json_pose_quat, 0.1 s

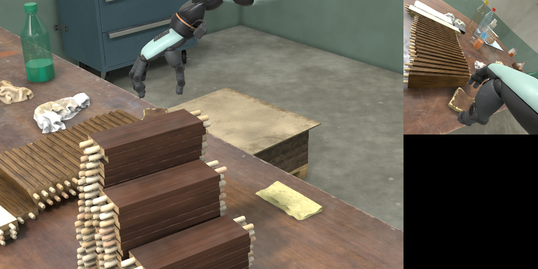R 316 -457 92, 0 0 -100, 65 -76 0, 67, tips 15 6 124, 24 87 125, 5 87 125, -14 88 121, -37 87 110. Base. Camera 1311 494 638, -69 -58 -43, -63 78 -4
{"arm": {"position": [0.316, -0.457, 0.092], "rotation": [0.001, -0.938, -0.346, -0.001], "gripper": 0.067, "thumb": [0.015, 0.006, 0.124], "index": [0.024, 0.087, 0.125], "middle": [0.005, 0.087, 0.125], "ring": [-0.014, 0.088, 0.121], "little": [-0.037, 0.087, 0.110]}, "base": [0.000, 0.000, 0.000]}

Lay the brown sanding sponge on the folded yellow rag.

{"arm": {"position": [0.315, -0.480, 0.088], "rotation": [-0.009, -0.944, -0.330, -0.003], "thumb": [0.015, 0.005, 0.124], "index": [0.024, 0.088, 0.125], "middle": [0.005, 0.088, 0.125]}}
